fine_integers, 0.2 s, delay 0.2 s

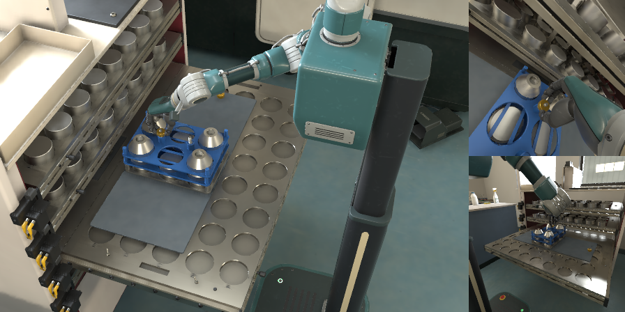R 547 -157 143, 5 0 -100, 100 -7 5, 20, tips 14 29 124, 23 64 126, 6 64 124, -10 42 56, -22 42 51. Base. Camera -23 999 1394, 19 -66 -73, -96 -29 1
54658,-15727,14267,22769,21128,660,2005,1402,2918,12388,2350,6446,12551,560,6401,12415,-968,4177,5617,-2180,4161,5108,0,0,0

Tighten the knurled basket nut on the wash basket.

54857,-15511,14307,29784,8290,277,495,1869,4356,11984,2224,5562,12278,561,5978,12233,-1068,4306,5551,-2149,4162,5104,0,9,1
